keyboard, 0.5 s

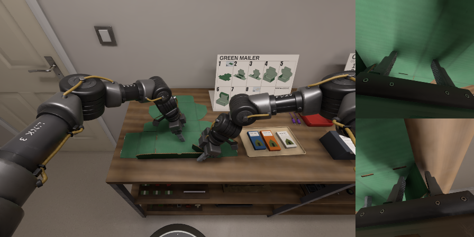R 96 604 328, -37 93 -1, 2 0 -100, 46. L 24 615 453, 35 94 0, -1 0 100, 80. Base. Head 0 49. Camera 633, 0 75 66, 100 0 0

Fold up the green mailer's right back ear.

R> d60 r48 w11 l7 z29
